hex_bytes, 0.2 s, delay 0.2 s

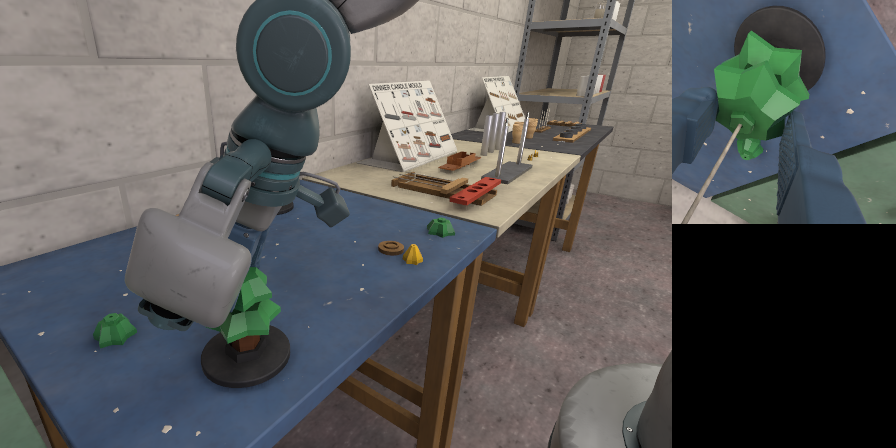R -115 218 341, -36 92 16, -16 10 -98, 51. Camera 1125, 0 38 92, 100 -1 0

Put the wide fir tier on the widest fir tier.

8008008008008008007AE
